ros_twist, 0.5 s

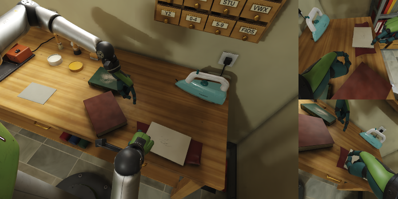R 474 9 68, -6 7 -100, 67 74 2, 0, tips 33 78 95, 29 110 121, 5 40 64, -10 38 59, -22 37 54. L 466 240 103, -35 -34 -87, -93 25 28, 0, tips 33 -78 94, 29 -109 122, 6 -40 64, -10 -38 58, -22 -38 54. Camera 416 -225 696, 23 57 -79, 95 -31 6

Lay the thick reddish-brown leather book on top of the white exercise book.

right_twist: {linear: {x: -0.183, y: 0.096, z: -0.029}, angular: {x: 0.17, y: -0.05, z: -0.08}}
right_gripper: {position: 0.001}
right_thumb: {thumb_x: 0.000, thumb_y: 0.000, thumb_z: 0.000}
right_index: {index_x: 0.000, index_y: 0.000, index_z: 0.000}
right_middle: {middle_x: 0.000, middle_y: 0.000, middle_z: 0.000}
right_ring: {ring_x: 0.000, ring_y: 0.000, ring_z: 0.000}
right_little: {little_x: 0.000, little_y: 0.000, little_z: 0.000}
left_twist: {linear: {x: -0.044, y: 0.039, z: 0.026}, angular: {x: -0.27, y: 0.29, z: 0.59}}
left_gripper: {position: 0.000}
left_thumb: {thumb_x: 0.000, thumb_y: 0.000, thumb_z: 0.000}
left_index: {index_x: 0.000, index_y: 0.000, index_z: 0.000}
left_middle: {middle_x: 0.000, middle_y: 0.000, middle_z: 0.000}
left_ring: {ring_x: 0.000, ring_y: 0.000, ring_z: 0.000}
left_little: {little_x: 0.000, little_y: 0.000, little_z: 0.000}
